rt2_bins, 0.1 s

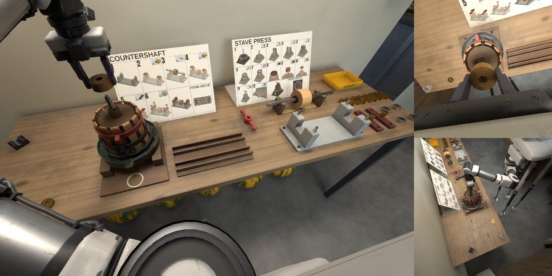R 728 145 1157, 1 0 -100, 0 -100 0, 53. Base. Camera 244 -20 1418, 63 -17 -76, -26 -96 0

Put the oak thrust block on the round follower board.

0 127 128 126 128 128 128 156 128 128 128
